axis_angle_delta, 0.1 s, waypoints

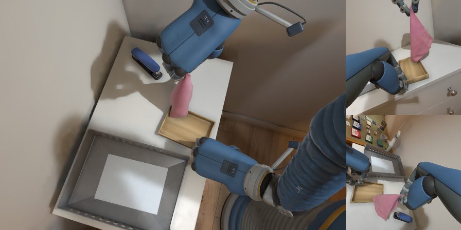R 727 239 252, 21 2 -98, -11 99 0, 0, tips 28 63 197, 31 89 199, 11 72 102, -18 69 91. L 538 252 31, 32 -4 -95, -72 -67 -21, 0, tips 27 -62 198, 30 -88 200, 11 -72 102, -19 -69 90. Camera 469 417 817, 27 -15 -95, -49 -87 0

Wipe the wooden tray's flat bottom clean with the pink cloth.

right position: -1.0 0.6 -1.8; rotation: 0.94 0.07 0.32 0.2; thumb: 0.0 0.9 -0.3; index: 0.1 -0.8 -0.3; middle: 0.0 0.0 0.0; ring: 0.0 0.0 0.0
left position: 0.0 0.0 0.0; rotation: -0.12 0.95 0.29 0.2; gripper: 0.1; thumb: 0.1 -0.6 -0.2; index: 0.2 0.9 -0.2; middle: 0.0 0.0 0.0; ring: 0.0 0.0 0.0
